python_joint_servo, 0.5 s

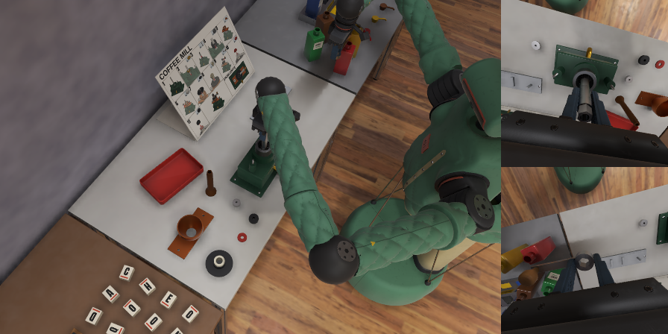R joints 116 67 -84 130 -62 106 -91, 509 -303 242, 0 0 -100, 38 93 0, 34. L joints 115 35 -97 105 111 -92 47, 715 68 203, 0 0 -100, 38 93 0, 21. Torso joints 479. Camera 691 897 1384, 4 -51 -86, -99 -15 4
right.servo_j([2.033, 1.176, -1.464, 2.272, -1.084, 1.846, -1.582])
right.gripper.move(0.034)
left.servo_j([2.010, 0.611, -1.688, 1.826, 1.941, -1.608, 0.815])
left.gripper.move(0.021)
torso.move(0.479)

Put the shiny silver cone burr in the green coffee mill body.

right.servo_j([2.034, 1.175, -1.464, 2.272, -1.083, 1.848, -1.582])
right.gripper.move(0.000)
left.servo_j([1.999, 0.612, -1.690, 1.834, 1.931, -1.600, 0.819])
left.gripper.move(0.000)
